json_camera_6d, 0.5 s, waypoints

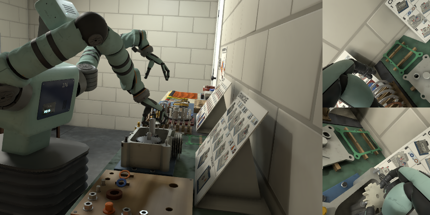R -26 71 1095, -5 98 19, 99 3 11, 24, tips 13 15 90, 13 64 91, 5 38 54. L -23 -140 1349, -6 98 18, -99 -8 11, 81, tips 13 10 103, 18 -89 104, 3 -90 105. Camera 1241, 6 -98 -18
{"right": {"position": [-0.026, 0.071, 1.095], "rotation": [-0.097, -0.198, 0.975, 0.994, 0.034, 0.106], "gripper": 0.024, "thumb": [0.013, 0.015, 0.090], "index": [0.013, 0.064, 0.091], "middle": [0.005, 0.038, 0.054]}, "left": {"position": [-0.023, -0.140, 1.349], "rotation": [-0.122, 0.172, -0.978, -0.991, -0.080, 0.110], "gripper": 0.081, "thumb": [0.013, 0.010, 0.103], "index": [0.018, -0.089, 0.104], "middle": [0.003, -0.090, 0.105]}}

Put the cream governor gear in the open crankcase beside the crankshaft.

{"right": {"position": [-0.027, 0.080, 1.097], "rotation": [-0.109, -0.200, 0.974, 0.992, 0.033, 0.118], "gripper": 0.010, "thumb": [0.013, 0.018, 0.089], "index": [0.014, 0.061, 0.091], "middle": [0.005, 0.038, 0.054]}, "left": {"position": [-0.023, -0.140, 1.351], "rotation": [-0.123, 0.163, -0.979, -0.990, -0.084, 0.110], "gripper": 0.081, "thumb": [0.013, 0.010, 0.103], "index": [0.018, -0.089, 0.104], "middle": [0.003, -0.090, 0.105]}}
